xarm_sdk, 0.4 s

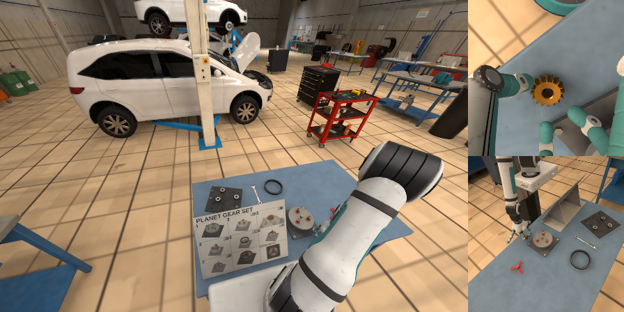R 260 -363 43, 0 0 -100, 100 1 0, 54, tips 0 -35 146, 113 -36 129, 20 28 147, -21 29 147, -112 -37 130. Base. Camera 24 165 883, 76 -18 -63, -23 -97 0
arm.set_servo_cartesian([260.1, -362.8, 42.7, -179.9, -0.1, 90.3])
arm.set_gripper_position(291)
arm.move_thumb(0.0, -34.9, 146.4)
arm.move_index(113.0, -36.4, 129.1)
arm.move_middle(20.2, 28.4, 146.6)
arm.move_ring(-20.8, 28.7, 147.2)
arm.move_little(-111.9, -36.8, 129.9)
base.move(0.0, 0.0, 0.0)

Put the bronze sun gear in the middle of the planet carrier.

arm.set_servo_cartesian([259.1, -359.4, 18.9, -179.9, -0.1, 90.3])
arm.set_gripper_position(290)
arm.move_thumb(0.0, -34.4, 146.1)
arm.move_index(112.3, -35.9, 129.5)
arm.move_middle(20.3, 28.6, 146.5)
arm.move_ring(-20.8, 28.7, 146.2)
arm.move_little(-112.8, -37.4, 128.8)
base.move(-0.1, 0.0, 0.0)
